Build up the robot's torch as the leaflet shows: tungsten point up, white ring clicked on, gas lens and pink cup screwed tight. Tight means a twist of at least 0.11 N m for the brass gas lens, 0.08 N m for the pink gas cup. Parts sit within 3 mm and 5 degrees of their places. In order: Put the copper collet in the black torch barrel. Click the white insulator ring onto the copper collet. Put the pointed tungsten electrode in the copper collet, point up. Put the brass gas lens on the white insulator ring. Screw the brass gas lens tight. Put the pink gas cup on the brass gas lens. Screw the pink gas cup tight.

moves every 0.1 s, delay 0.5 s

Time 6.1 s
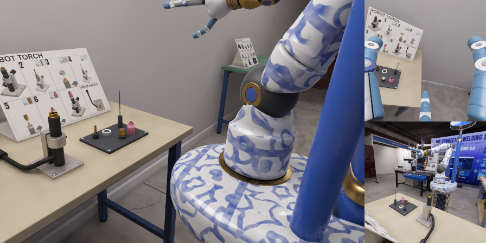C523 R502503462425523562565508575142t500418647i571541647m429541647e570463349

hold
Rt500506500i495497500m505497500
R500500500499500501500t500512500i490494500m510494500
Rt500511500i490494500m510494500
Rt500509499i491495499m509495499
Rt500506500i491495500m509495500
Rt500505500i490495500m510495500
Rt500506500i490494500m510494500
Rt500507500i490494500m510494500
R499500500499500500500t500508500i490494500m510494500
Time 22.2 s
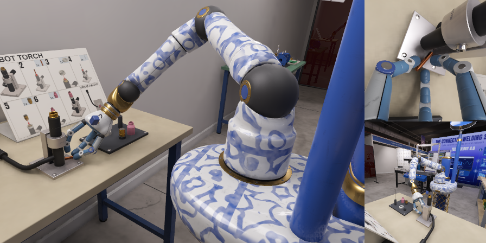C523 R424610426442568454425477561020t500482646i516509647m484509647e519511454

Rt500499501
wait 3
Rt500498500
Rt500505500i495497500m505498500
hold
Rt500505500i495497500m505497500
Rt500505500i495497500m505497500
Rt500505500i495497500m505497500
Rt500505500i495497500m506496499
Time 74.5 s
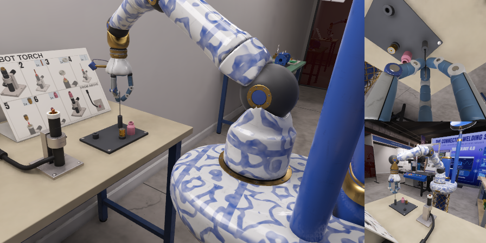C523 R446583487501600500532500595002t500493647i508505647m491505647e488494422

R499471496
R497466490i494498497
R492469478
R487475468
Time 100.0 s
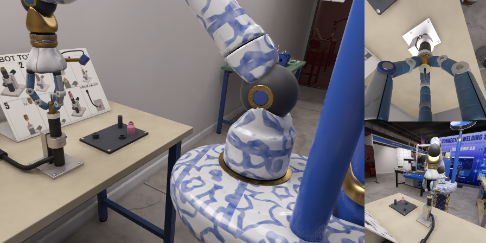C523 R417568417502600500473500404015t500484646i513507646m487508646e492477404

R501500500500552500500
R501500500500553500500
R500500500500553500500
R500500500500552500500
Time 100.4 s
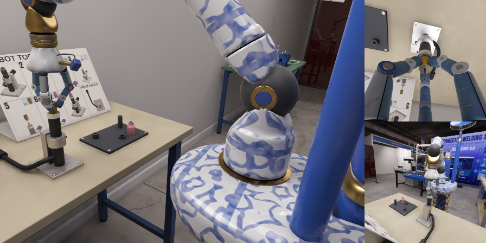C523 R417568417502600500411501454015t500484646i513508647m487508646e491476399

R501500500500552500500
R501500500500553500500
R501500500500553500500
R500500500500552500500
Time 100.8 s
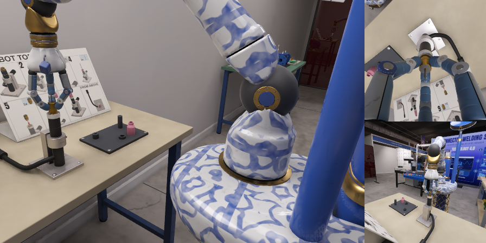C523 R417568417502600500405502532015t500484646i513508647m487508646e489476394

R500500499500552500500
R500500499500552500500
R500500500500552500500
R500500500500553500500
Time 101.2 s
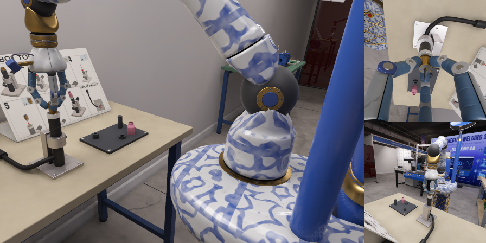C523 R417568417502600500459501591015t500484646i513508647m487508646e488476390

R500500500501553500500
R500500500501552500500i487495494
R500500500500552500500
R500500500500540500500
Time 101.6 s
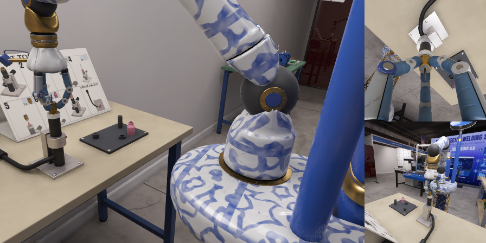C523 R417568417502600499537500593015t500484646i513508647m487508646e486477385

R500499500500518500500
R500499500500504500500
R500500500t500505498i491496496m508495496
hold
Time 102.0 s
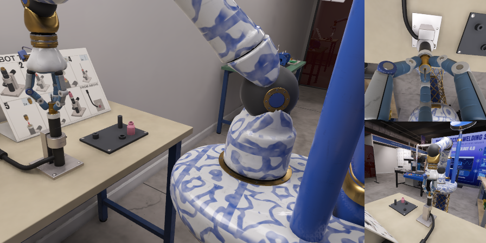C523 R417567417501600500593499536015t500484646i513508647m487508646e484478380

R500500500500499500500t500503499i495498498m504497498
R500500500500498500500t500501500i499500500m501500500
R500500500500494500500t500499500i501500500m499500500
R500500500500488500500t500498500i501501500m499501500
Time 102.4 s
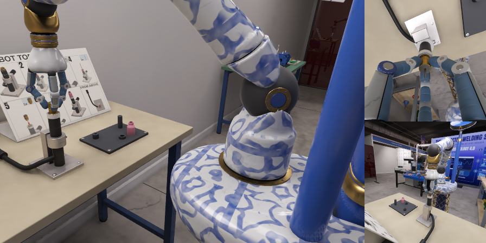C523 R417567417501600500599499510015t500484646i513508647m487508646e484479379

R500500500500476500500t500498499i502501499m498501499
R500500500500461500500t500497499i502501499m498502499
R500500500500452500500t500497500i504502500m497502500
R500500500500450500500
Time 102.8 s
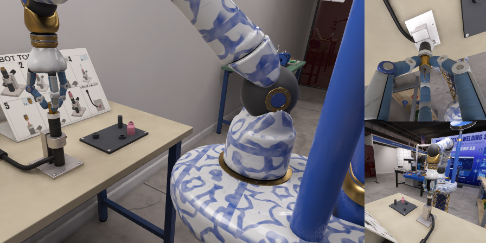C523 R417567417501600500599499515018t500483647i514509647m486508647e484479379

R500499500500449500500
R501499500500449500500i501500500m499501500
R501500500500449500500
R500500500500449500500
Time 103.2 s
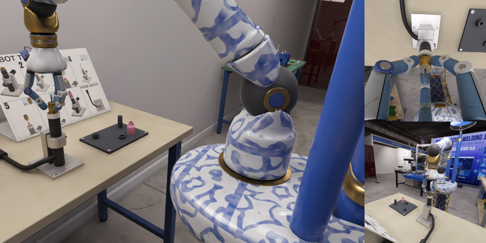C523 R417568417502600500577499564024t500480646i517510647m483510646e485478383

R499500500500449500500
R500499500500449500500
R500499500499450500500
R500500500499449500500
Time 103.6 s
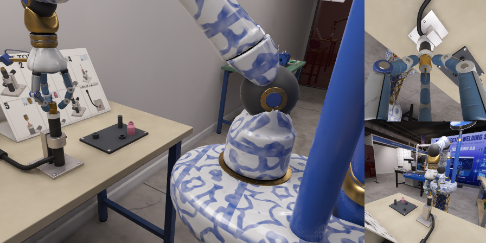C523 R417568417502600500508500600027t500479647i519511647m482511647e487476387

R500500501500449500500
R500500500501450500500
R500500500500449500500
R500500500500449500500
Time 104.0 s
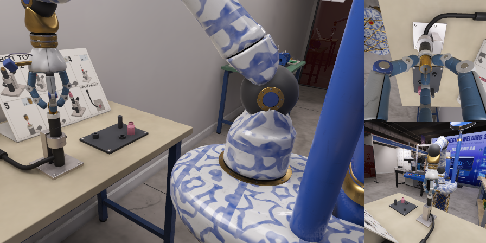C523 R417568417501600500443500582027t500479647i519511647m482511647e489476391

R500499500500449500500
R501499499500449500500
R500500500500449500500
R500500500501450500500
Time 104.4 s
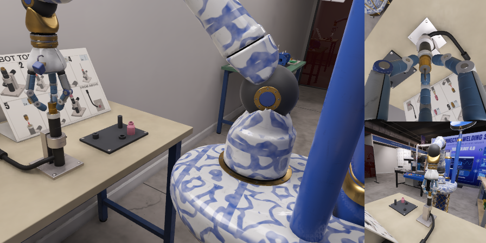C523 R417568417501600500400501508027t500479647i519511647m482511647e490476397

R500500500501450500500
R500500500500449500500
R500500501500449500500
R500500500500449500500
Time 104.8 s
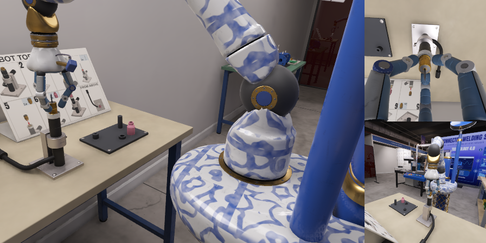C523 R417568417501600500425500434027t500479647i519511647m482511647e492476401

R501500499500449500500
R500500500501449500500
R500500501501449500500
R500500500500449500500
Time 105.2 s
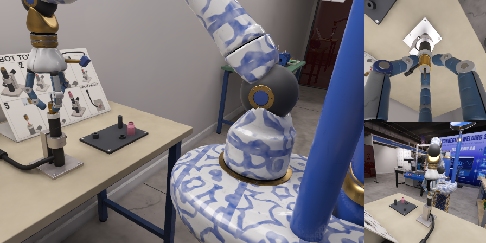C523 R417568417501600500484500401027t500479647i519511647m482511647e492477405

R500500500500461500500
R500499500500482500500
hold
hold
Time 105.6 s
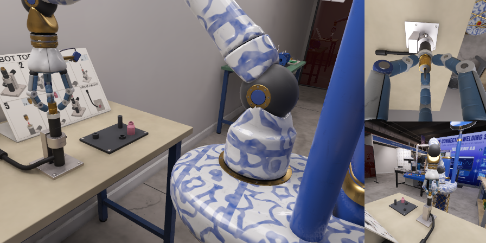C523 R417568417501600500567499425027t500479647i519511647m482511647e494479411

hold
Rt500505500i495497500m504497500
hold
Rt500505500i495497500m504497500
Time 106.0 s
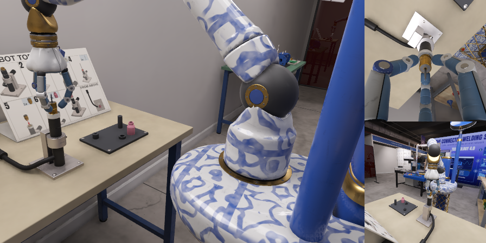C523 R417568417501600500589499453027t500479647i519511647m482511647e494480414

Rt500505500i495497500m504497500
Rt500500499i499499499m504497500
Rt500502499i497498498m502499499
Rt500506498i492496496m505497497
Rt500509496i488493494m509495494
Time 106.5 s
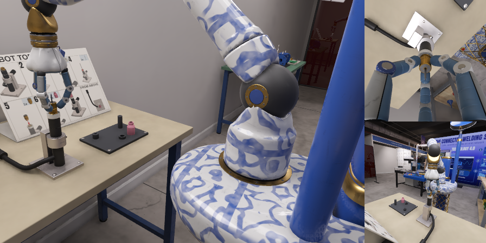C523 R417568417501600500588499453019t500483647i515509647m485509647e494480414

R500500500500512500500t500507497i490494495m507496496
R500500500500534500500t500507497
R501500500500548500500
R501500500500551500500i490494495m508495496
R500500500500552500500t500509496i489494494m509494495
R500499500500553500500i488493494m511494494
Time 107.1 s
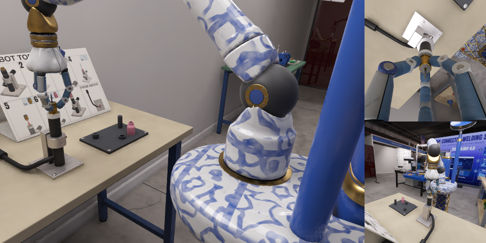C523 R417568417501600500587499451015t500484647i514508647m487508646e494480413

R500499500500553500500
R500500500500552500500
R501500500499552500500
R501500500499552500500
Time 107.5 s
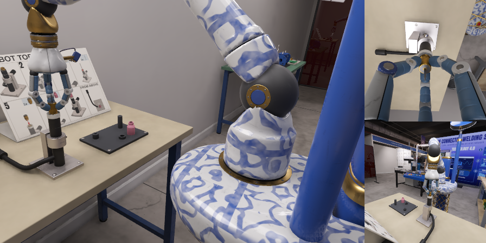C523 R417568417501600500533499406015t500484647i514508647m486508646e493478408

R500500500500552500500
R500499500500552500500
R501499500500552500500
R500500500500553500500
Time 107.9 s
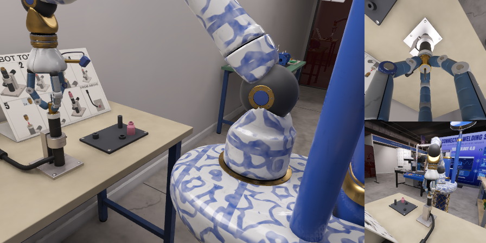C523 R417568417501600500454501411015t500484647i513508647m487508646e492477403

R500500500500553500500
R501500500500553500500
R500500500500552500500
R500500500500552500500
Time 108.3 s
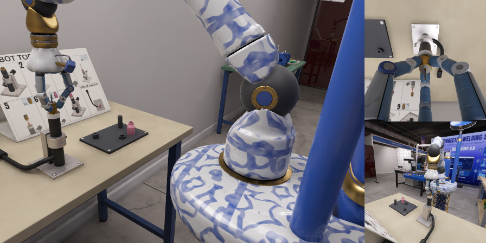C523 R417568417501600500404501472015t500484647i514508647m487508646e491476398

R500500500500552500500
R500500500500552500500
R500500500500552500500
R500500500500553500500
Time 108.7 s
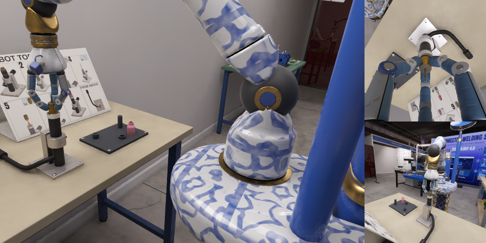C523 R417568417501600500414501551015t500484647i514508647m487508646e489476393

R500500500500553500500
R500500500500552500500t500509496m510493495
R500500500500552500500
R500500500501552500500
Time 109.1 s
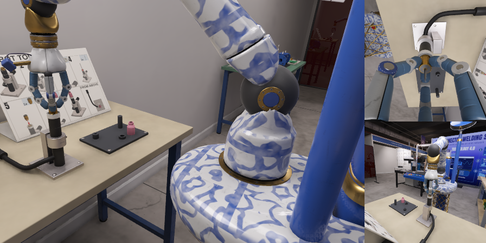C523 R417568417502600500477501597015t500484647i514508647m487508646e487477388

R500500500501552500500
R500500500500552500500
R500500500500541500500
R500500500500519500500
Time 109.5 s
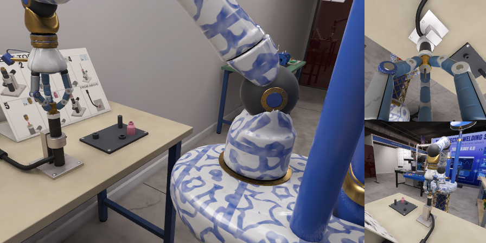C523 R417568417501600499556500583015t500484647i514508647m486508646e486477384

hold
R500500500500500500500t500507497i492495496m507495496
hold
Rt500503498i496497498m504497498
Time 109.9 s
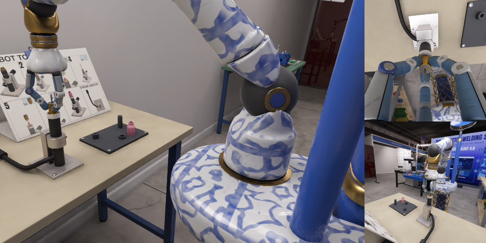C523 R417568417501600500598499520015t500484647i513508647m486508646e484479379

R500500500500499500500t500501500i499500500m501500500
R500500500500494500500t500499500i501500500m499500500
R500500500500487500500t500499500i501501500m499501500
R500500500500475500500t500498500i502501500m498501500
R500500500500461500500t500497500m498502500
R500499500500452500500t500496500i504502499m496502500
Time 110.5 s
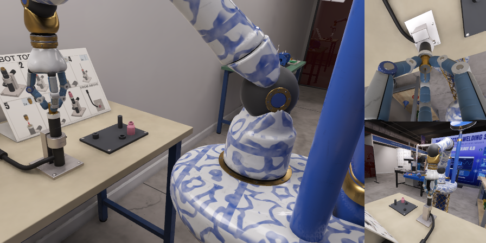C523 R417568417501600500599499511016t500484647i514508647m486508646e484479379

R501499500500450500500m497502500
R501500500500450500500
R500500500500449500500i501500500
R500499500500449500500
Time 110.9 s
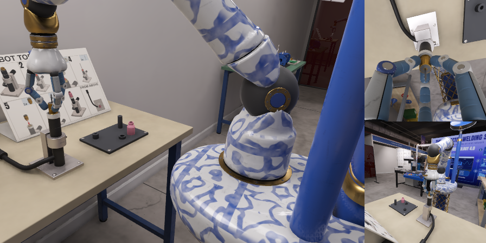C523 R417568417501600500592499540021t500482647i516510647m484509647e485478381

R500499501500450500500
R500500501500449500500
R500500500499449500500
R500500500499450500500
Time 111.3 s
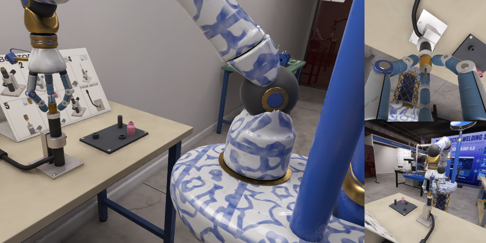C523 R417568417502600500537499593028t500478647i519511647m481511647e487477386

R500500500500449500500
R500500500500449500500
R500500500500449500500
R500500500500450500500
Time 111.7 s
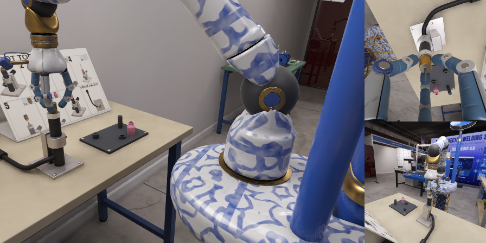C523 R417568417501600500469500595028t500478647i519511647m481511647e488476389

R500500500500449500500
R500499500500449500500
R500499500500449500500
R500500500501449500500
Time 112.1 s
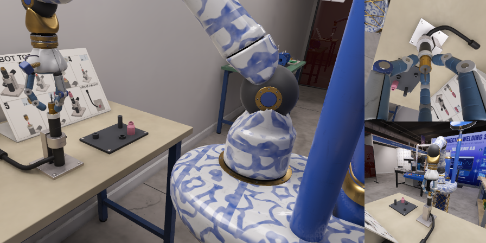C523 R417568417501600500411501545028t500478647i519511647m481511647e489476394

R500500500501450500500
R500500500500450500500
R500500500500449500500
R501500500500449500500
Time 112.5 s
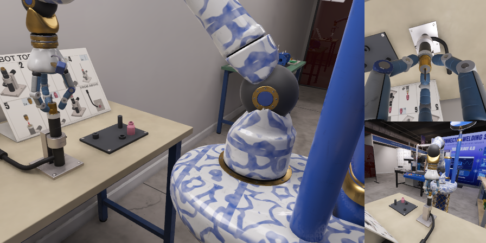C523 R417568417501600500409501459028t500478647i519511647m481511647e491476400

R501500500500449500500
R500500500500449500500
R500500500500450500500
R500499500501449500500
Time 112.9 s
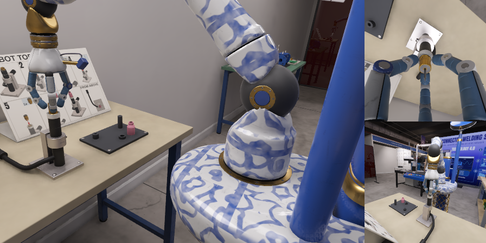C523 R417568417501600500465500406028t500478647i519511647m481511647e492477405

R500500500501449500500
R500500500500461500500
R500500500500482500500
R500500500500496500500
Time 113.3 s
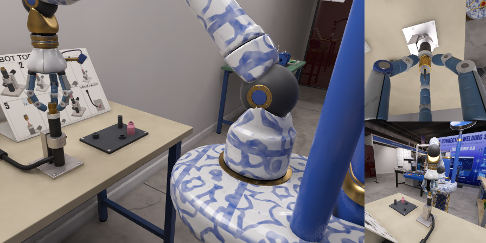C523 R417568417501600500542499409028t500478647i519511647m481511647e493479410

hold
hold
Rt500506500i496498500m505497500
hold
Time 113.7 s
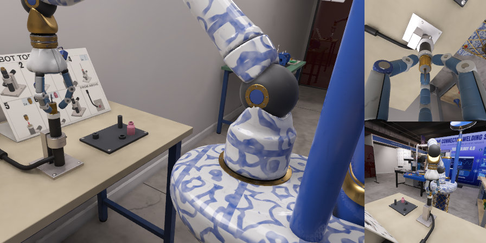C523 R417568417501600500588499452028t500478647i519511647m481511647e494481414

Rt500506500i495498500m505497500
Rt500506500i495497500m505497500
Rt500501500m501500500
Rt500504498i497498498m504498498
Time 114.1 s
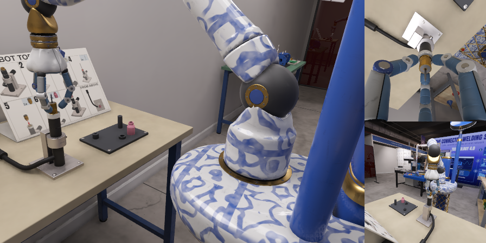C523 R417568417502600500589499453028t500478647i519511647m481511647e494481414

Rt500507496i493496496m508495495
Rt500508496i492496495m509494495
R501499500500512500500
R501499500500534500500m508495496
R501499500500548500500
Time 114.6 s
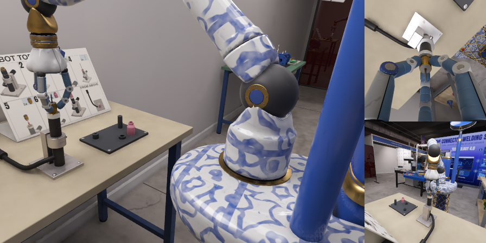C523 R417568417501600500588499453017t500484647i515508647m486508647e494481414

R500499500500552500500t500508496i492495496m509495495
R500499499500552500500t500509495i491495495m511494494
R501499500500552500500t500510496i490494495m511493494
R501499500500552500500t500510496
R501499500500553500500
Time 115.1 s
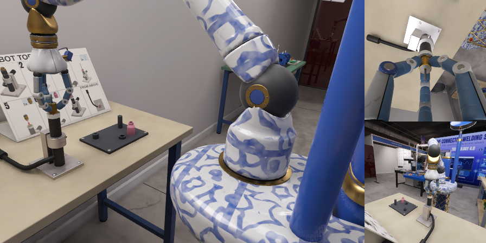C523 R417568417501600500560499420016t500484647i514508646m486508647e493479411

R500499499500553500500
R500499499500552500500
R500499500500552500500
R500499500500552501500
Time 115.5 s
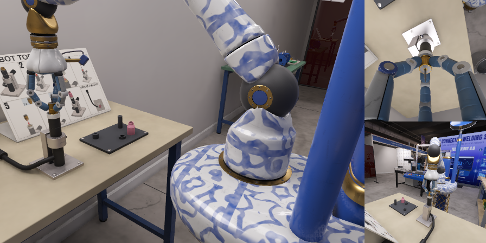C523 R417568417502600500483500401015t500485647i514508646m486508647e492478405

R500499500500552501500
R500499499499553500500
R500499500499553500500
R500500500500552500500
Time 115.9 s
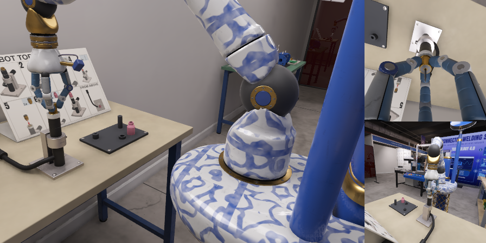C523 R417568417502600500417502445015t500485647i514508646m486508647e491477400

R500499500500552500500
R500499500500552500500
R500499500500552500500
R500500500500553500500
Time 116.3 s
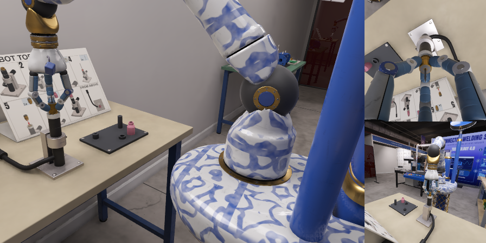C523 R417568417501600499403501523015t500485647i514508646m486508647e490476396

R500500500500553500500
R500499500500552500500
R500499500500552500500
R500499500500552500500
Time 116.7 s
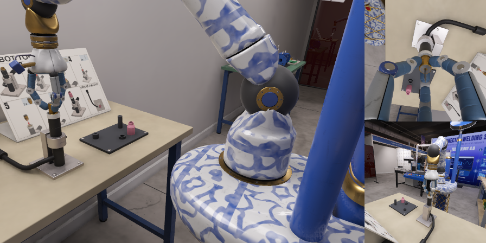C523 R417568417502600500449501586015t500485647i514508646m486508647e488476391

R500499500501553500500
R500500500501553500500
R501500500500552500500
R501499501500552500500
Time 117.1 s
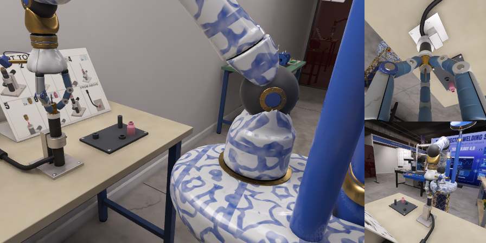C523 R417568417501600499528500596015t500485647i514508646m486508647e487477386

R500499500500540500500
R500499500500519500500
hold
Rt500510495i489495494m510492494
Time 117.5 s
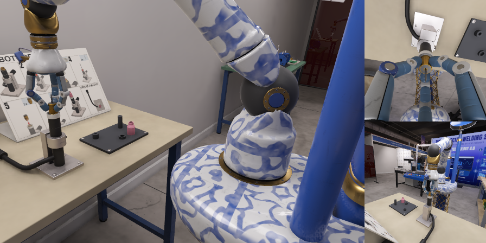C523 R417568417501600500589499546015t500485647i514508646m487508647e485478381

hold
hold
hold
R501499500
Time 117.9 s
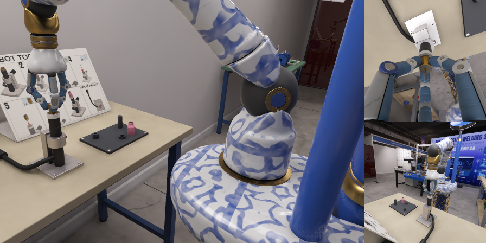C523 R417568417501600500599499510015t500485647i514508646m487508647e484479379

R501498500
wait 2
R501499500500499500500t500507497i493496496m508495496
R501499500500497500500t500503499i497499499m503498499
R501498500500491500500t500499500i501500500m499500500
R501499500500483500500t500499500i501501500m499501500
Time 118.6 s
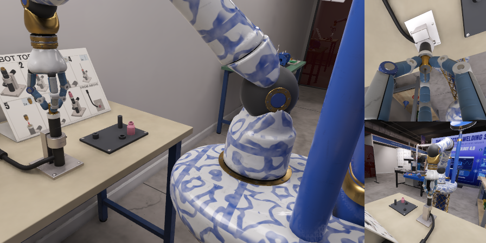C523 R417568417501600500599499511015t500485647i513508646m486507647e484479379

R500499500500468500500t500499500i502501500m499501500
R500499500500455500500t500498500i502501500m498502500
R500500500500450500500t500495499i504502500m496503500
R501500500500449500500t500496499
R501500500500449500500i502501500m498502500
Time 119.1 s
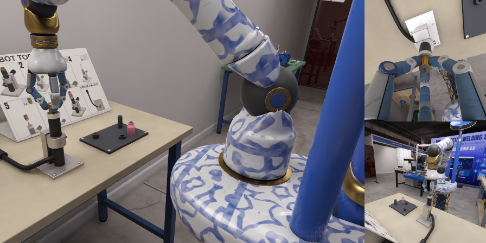C523 R417568417501600500598499521018t500483648i515509647m485507647e484478380

R500499501500449500500i501500500
R500499501500449500500
R500500500500449500500
R500500500500450500500
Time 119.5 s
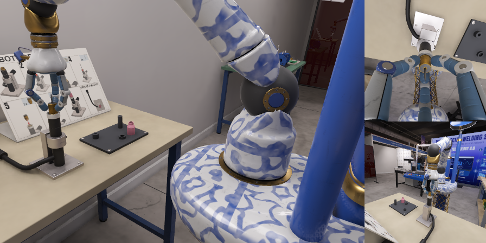C523 R417568417501600500563499578025t500479647i517511646m482510647e486477384

R500500500500449500500
R500500500500449500500
R500500500500450500500
R500500500500449500500
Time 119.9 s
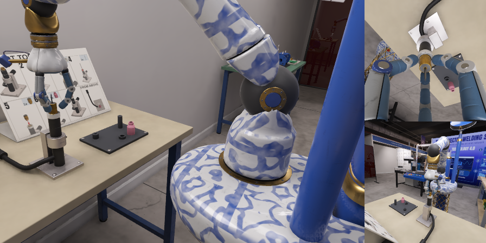C523 R417568417501600500488500599028t500478647i519511647m481511647e488476389

R500499500500449500500
R500499500500450499500
R500500500500449499500
R500500500500449500500
